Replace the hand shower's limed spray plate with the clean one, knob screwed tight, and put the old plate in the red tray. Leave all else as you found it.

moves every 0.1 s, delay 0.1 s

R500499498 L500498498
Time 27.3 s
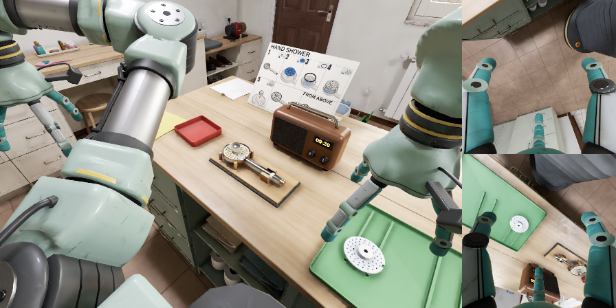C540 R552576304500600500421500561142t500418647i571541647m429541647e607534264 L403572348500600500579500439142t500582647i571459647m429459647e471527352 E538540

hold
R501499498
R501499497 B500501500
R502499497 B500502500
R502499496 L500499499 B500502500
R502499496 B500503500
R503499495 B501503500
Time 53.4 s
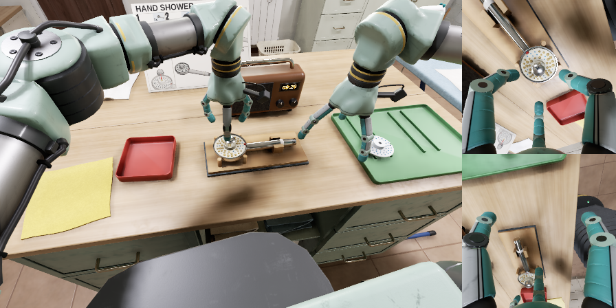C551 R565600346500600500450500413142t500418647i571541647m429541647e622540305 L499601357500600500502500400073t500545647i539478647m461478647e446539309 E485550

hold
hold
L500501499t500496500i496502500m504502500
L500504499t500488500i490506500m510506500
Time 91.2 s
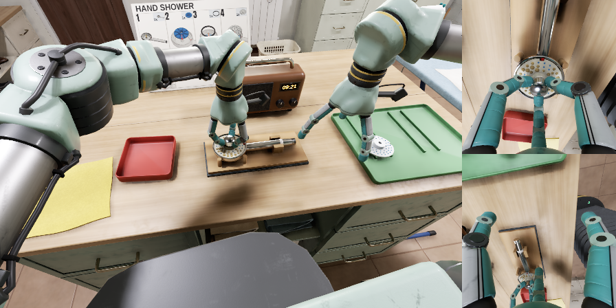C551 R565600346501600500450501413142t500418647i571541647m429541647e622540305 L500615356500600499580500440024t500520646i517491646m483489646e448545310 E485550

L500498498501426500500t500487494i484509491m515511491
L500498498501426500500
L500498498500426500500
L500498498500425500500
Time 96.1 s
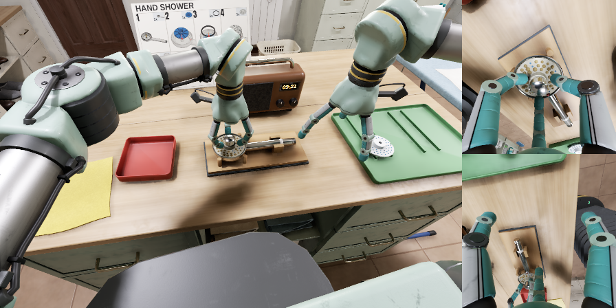C551 R565599346501600500450501413142t500418647i571541647m429541647e622540305 L500615357500600500493500600044t500530647i526485647m474485647e447550310 E485550

L499498498500574500500
L499499498500574500500
L499499498500574500500
L499499499500575499500e503499500
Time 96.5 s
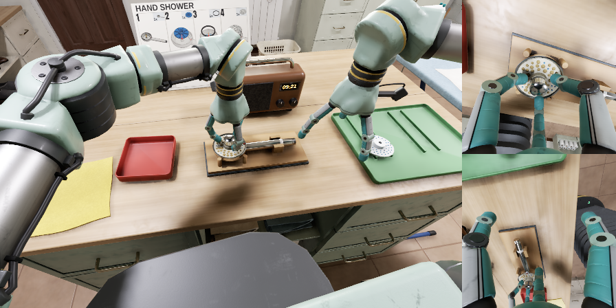C551 R565599346501600500450501413142t500418647i571541647m429541647e622540305 L500615357500600500564500576044t500530647i526485647m474485647e448547310 E485550

L499498499500574500500
L499498499500574500500
L499498498500574500500
L499498498500574500500
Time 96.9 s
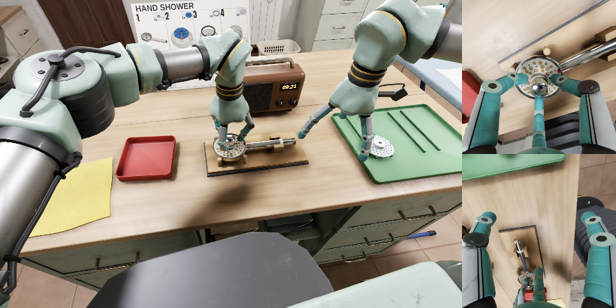C551 R565600346501600500450501413142t500418647i571541647m429541647e622540305 L500615357500600500599500510044t500530647i526485647m474485647e448546310 E485550

L499499498500574500500
L499499498500574500500
L499499498500574500500
L499499498500575500500
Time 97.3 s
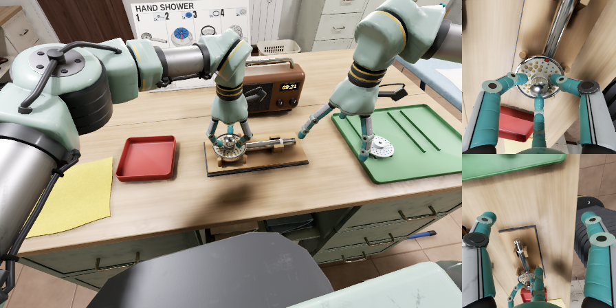C551 R565600346501600500450501413142t500418647i571541647m429541647e622540305 L500615357500600500579500438044t500530647i526485647m474485647e448544310 E485550

L499498498500575500500
L499499498500571500500
L499498498500553500500
hold
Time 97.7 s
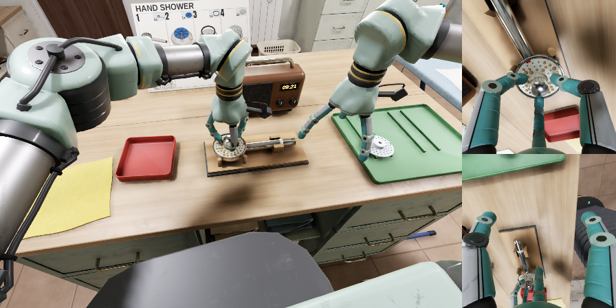C551 R565600346501600500450501413142t500418647i571541647m429541647e622540305 L500615357500600500515500401044t500530647i526485647m474485647e449543309 E485550

hold
hold
hold
hold
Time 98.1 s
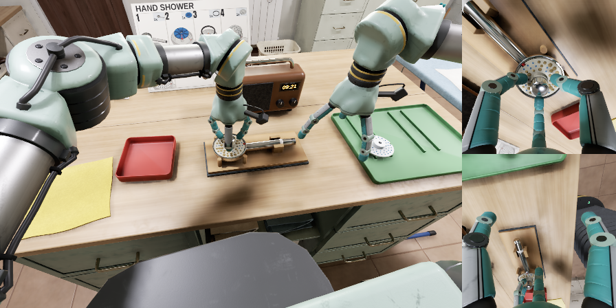C551 R565600346501600500450501413142t500418647i571541647m429541647e622540305 L500615357500600500496500400044t500530647i526485647m474485647e449542309 E485550

Lt500496500i496502500m504502500
Lt500495500
Lt500495500i496502500m504502500
Lt500495500i496502500m504502500
Lt500495500i496502500m504502500
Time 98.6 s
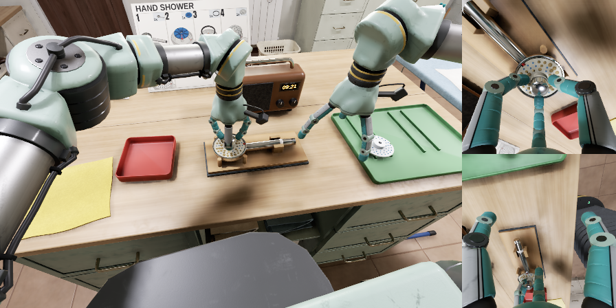C551 R565600346501600500450501413142t500418647i571541647m429541647e622540305 L500615357500600500496500400036t500525647i523487647m478487647e449542309 E485550

Lt500495500i496502500m504503500
Lt500499500i496503500m504503500
L499499499i496503500m505503500
Lt500498499i499500499m501501499
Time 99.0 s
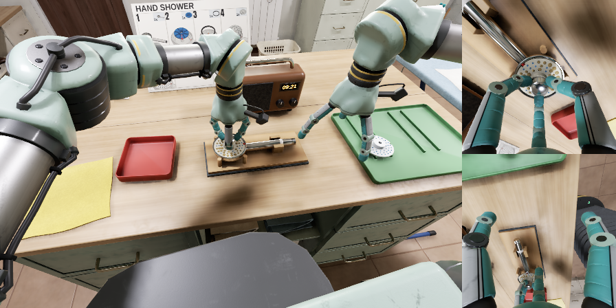C551 R565600346501600500450501413142t500418647i571541647m429541647e622540305 L500615357500600500496500400027t500521647i519489647m481489647e449542309 E485550

Lt500492498i494503497m507504497
Lt500487495i488506493m512507493
Lt500485493i484509491m517509490
Lm516510491
Lt500488495i487508494m513508493
Lt500491496i489506495m511507495
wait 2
Lt500490496
L499498498500497500500
L499498498500479500500
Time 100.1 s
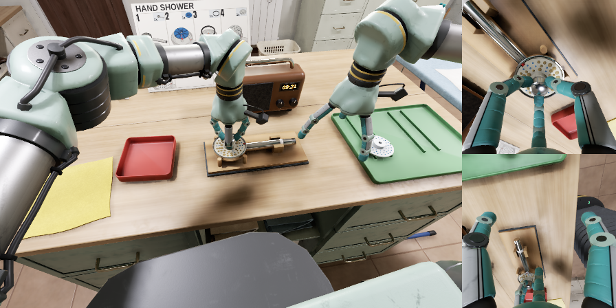C551 R565600346501600500450501413142t500418647i571541647m429541647e622540305 L500615357500600500496500400024t500520647i517490646m483490646e449542309 E485550

L499498498500458500500e501506500
L499498498500440500500
L499498498500431500500
L499498498500428500500
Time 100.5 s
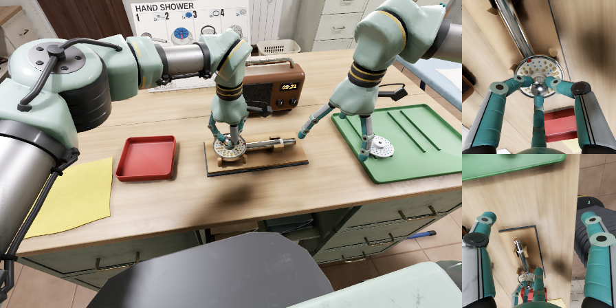C551 R565600346501600500450501413142t500418647i571541647m429541647e622540305 L500615357500600500535500406024t500520647i517490646m483490646e449543309 E485550

L499499498500427500500m511508494
L499498498501426500500t500488495i487507494m513509493
L500498498501426500500t500487494i485508493m514510492
L500498498500426500500t500486494i484508492m515511491e501509500
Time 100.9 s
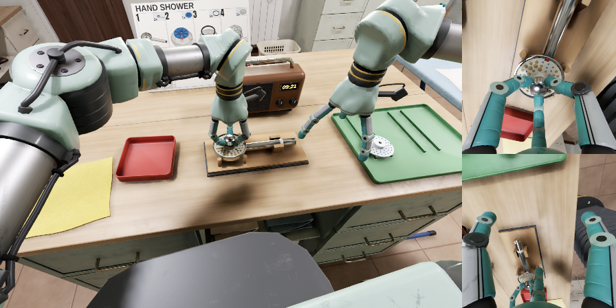C551 R565599346501600500450501413142t500418647i571541647m429541647e622540305 L500615357500600500590500456024t500520647i517490646m483490646e448544309 E485550

L500498498500426500500
L500498498500425500500
L500498498500425500500
L499498498500425500500
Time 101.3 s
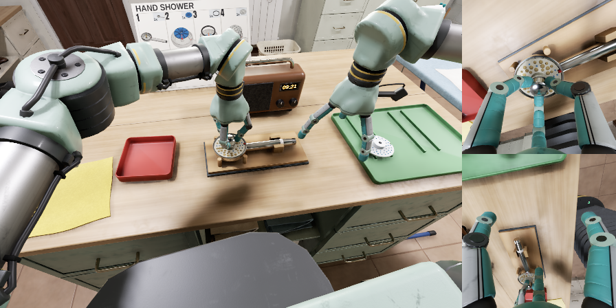C551 R565599346501600500450501413142t500418647i571541647m429541647e622540304 L500615357500600500595500531023t500520646i517490646m483490646e448546310 E485550

L499498499501426500500
L499498499500426500500
L499498499500426500500e503511501
L499498499500426500500
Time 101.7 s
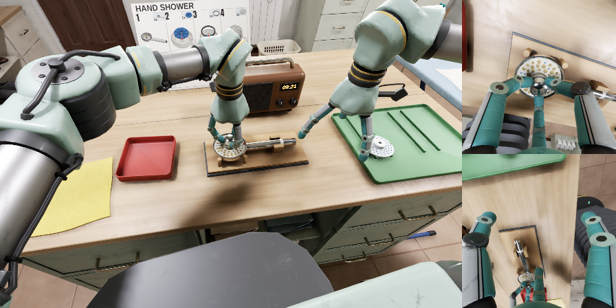C551 R565600346501600500450501413142t500418647i571541647m429541647e622540304 L500615357500600500547500588023t500520646i517490646m483490646e447548310 E485550

L499498499500426500500
L499498499500426500500
L499498498500425500500
L499499498500425500500
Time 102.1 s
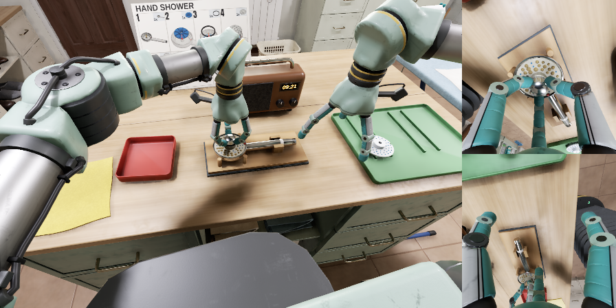C551 R565599346501600500450501413142t500418647i571541647m429541647e622540304 L500615357500600500473500596023t500519646i517490646m483490646e447550310 E485550

L499498498500426500500
Re499501502 L499498499500426501500e504513500
L499498498500426500500i485510492
L499498498500426500500
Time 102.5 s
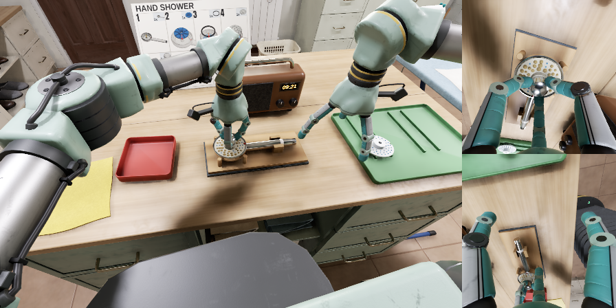C551 R565600346501600500450501413142t500418647i571541647m429541647e622540305 L500614357500600500413500550023t500519646i517490646m483490646e447553310 E485550

L498498498500426500500
L498498498500426500500
L498498498500426500500
L499498498500426500500
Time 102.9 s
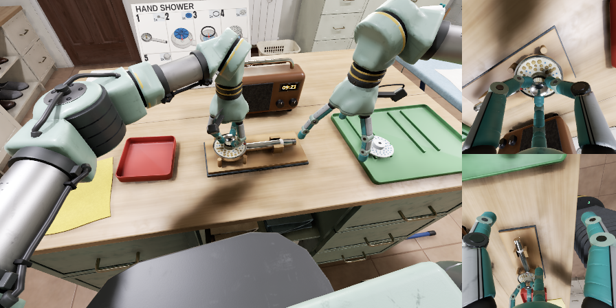C551 R565600346501600500450501413142t500418647i571541647m429541647e622540305 L500615357500600500403500476023t500520646i517490646m483490646e447557310 E485550

L499498498500429500500
L499498498500447500500
L499498498500468500500
hold
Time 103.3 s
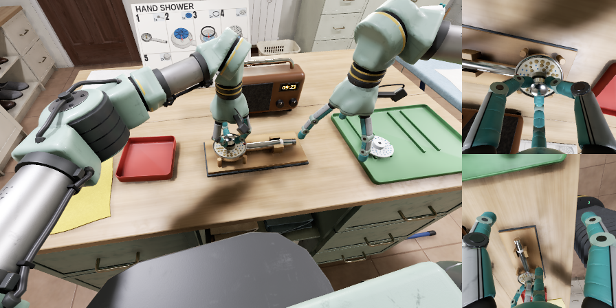C551 R565600346501600500450501413142t500418647i571541647m429541647e622540305 L500614357500600500440500420023t500520646i517490646m483490646e447560310 E485550

Lt500489495i488508494m513509493
Lt500491496i490507495m511507495
hold
Rt500504500i497498500m503498500
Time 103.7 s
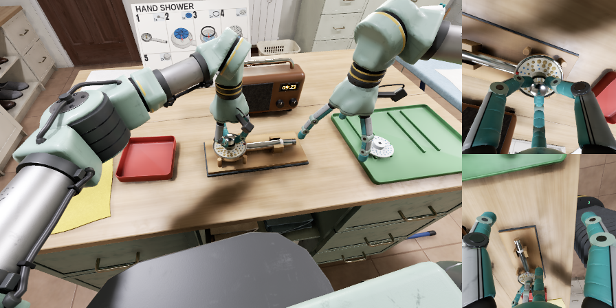C551 R565600346501600500450501413142t500418647i571541647m429541647e622540305 L500614357500600500446500416024t500520646i517490646m483490646e447560310 E485550

Rt500512500i490494500m510494500 L499497498
Ri490494500m510494500 L499495499
Rt500510499i491495499m509495499 L499492498
Rt500506500i491495500m509495500 L499490498
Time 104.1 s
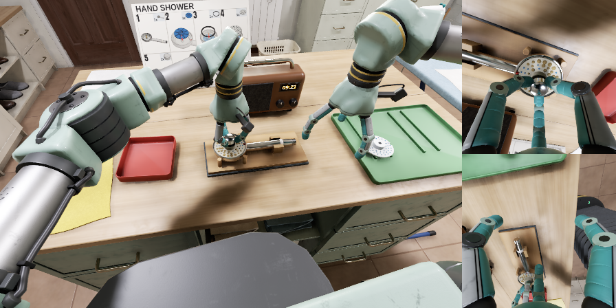C551 R565600346501600500450501413124t500430647i561535647m439535647e622540305 L500614357500600500446500416024t500520647i517490646m483490646e447560310 E485550

Rt500505500i490494500m510495500 L499488498
Rt500505500i490494500m510494500 L499487499
Rt500506500i490494500m510494500 L499485499
Rt500508500i490494500m510494500 L498483498
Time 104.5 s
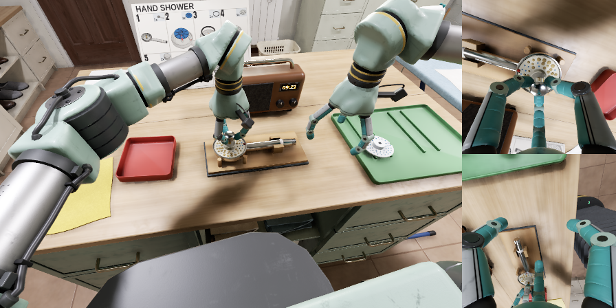C551 R565600346501600500450501413102t500437647i549528647m451529647e622540305 L500611357500600500446500416024t500520647i517490646m483490646e447558310 E485550

Rt500508500i490494500m510494500 L493481495
Rt500509500i491495500m509495500 L486480492
Rt500509500i496498500m504498500 L478481489
Rt500509500i497498500m504498500 L473483487
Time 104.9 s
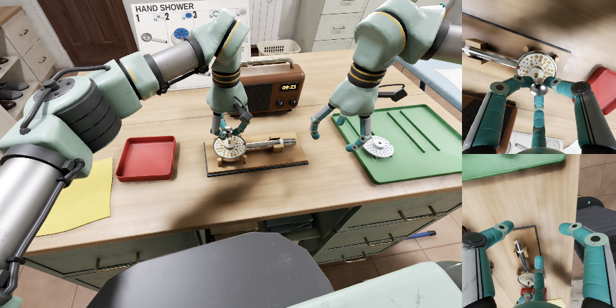C551 R565600346500600500450500413078t500447647i538522647m462522647e622540305 L498606356500600500446500416024t500520647i517490646m483490646e445555310 E485550

Rt500510500i498499500m502499500 L469487485
Rt500508499i487492497m513492497 L466491483
Rt500502500i499499500m501499500 L462494481
R499499499t500501500m498501500 L459495479
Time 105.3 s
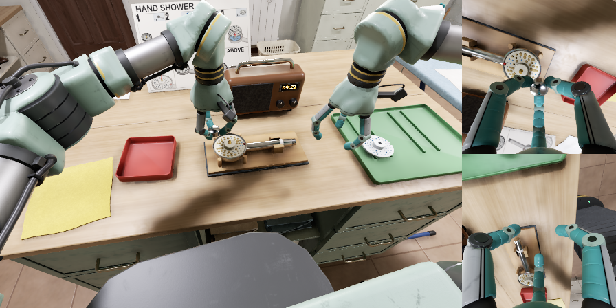C551 R565600346501600500450501413060t500458646i531518646m469518646e622540305 L489602352500600500446500416024t500520647i517490646m483490646e435553309 E485550

R493499500500499500500 L456496478e456506489
R486500501 L454496477
R479500502500498500500i501501500 L451497477
R474501503 L449497476
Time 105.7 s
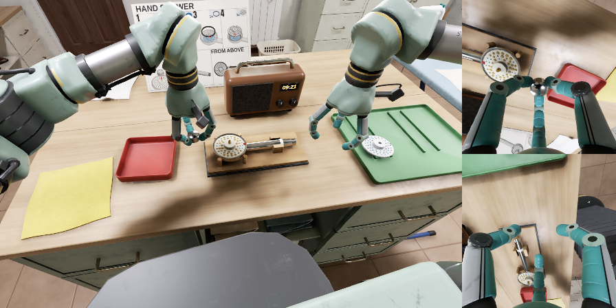C551 R563600347500600500451500413066t500458647i535520647m465520646e621540306 L476601346500600500446500416024t500520647i517490646m483490646e421554306 E485550

R470501503500498500500e480494520 L447497475
R466502504500498500500 L446497474
R463502504500498500500 L445497473
R461502505500497500500 L443496473
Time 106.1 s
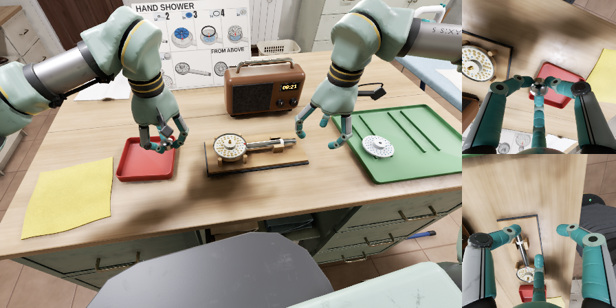C551 R555601348501600500453500412067t500458647i536520647m464521646e616539311 L461601339500600500446500416024t500520647i517490646m483490646e406555300 E485550

R459502505500497501500 L443496473
R458503506500497501500 L442497472
R456504505500497501500 L443497472
R456504506500497500500 L442498471
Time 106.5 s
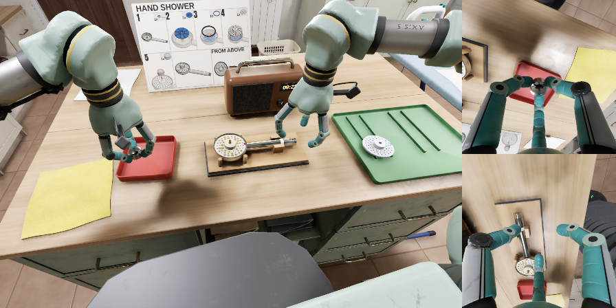C551 R543602350500600500455500411067t500458647i536521647m464521646e607538319 L444600331500600500446500416024t500520647i517490646m483490646e391555290 E485550

R455504506501497500500 L443498471
R455503506501497500500 L443498470
R455503506501497500500 L443499471
R456503506500497500500 L444499471i490506495m511508494
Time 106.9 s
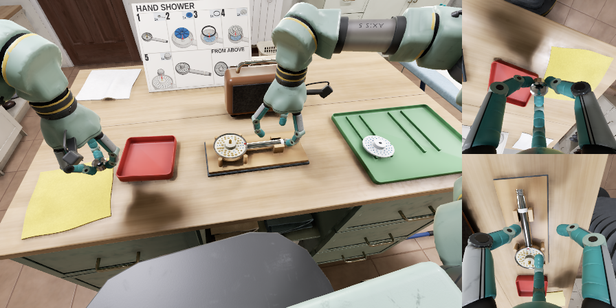C551 R530603352500600500458500409067t500458647i536521647m464521646e596538326 L427600323500600500446500416024t500520647i517490646m483490646e378554277 E485550

R456503505500497501500 L445499473
R458503505500497501500 L447499474
R460503505500497501500 L450498475
R463503505 L453498476
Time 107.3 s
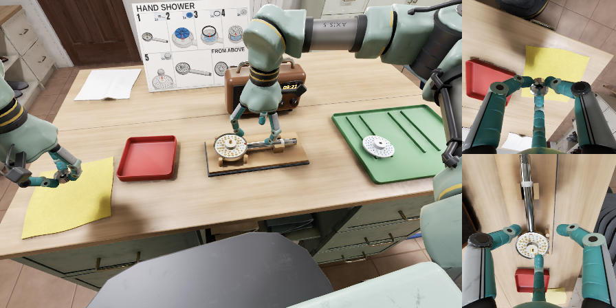C551 R517605354500600500461500408067t500458647i536521647m464521646e585539331 L410600315500600500446500416024t500520647i517490646m482490646e368554262 E485550

R466502505500497500500 L456498477
R469502504 L458499479
R472502504 L462499480
R476501503501498501500 L467499482
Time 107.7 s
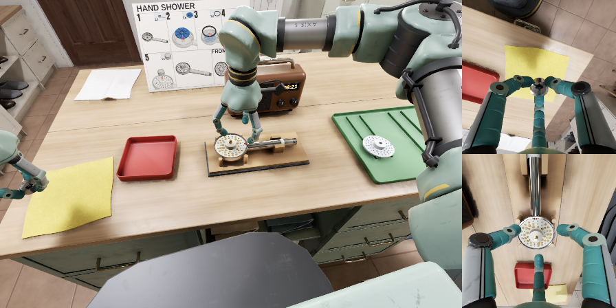C551 R506606356500600499464500407067t500458647i536521647m464521646e574539335 L397600309500600500446500416024t500520647i517490646m482490646e362553250 E485550

R484501502 L477499487
hold
R498499500500500500500
hold
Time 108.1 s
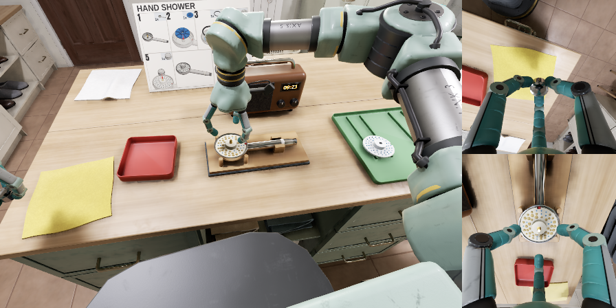C551 R501606357500600500465500406067t500458647i536521647m464521646e569540336 L390600305501600500446500416024t500520647i517490646m482490646e360553242 E485550

hold
hold
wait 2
R502499499 L503498499
L504498500
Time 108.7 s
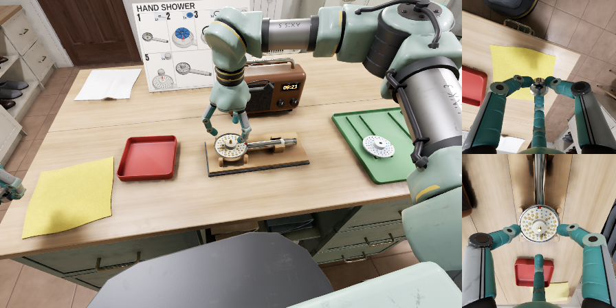C551 R501606357500600500465500406067t500458647i536521647m464521646e568540336 L389600305500600500446500416024t500520647i517490646m482490646e360553242 E485550

hold
hold
R502499499
hold
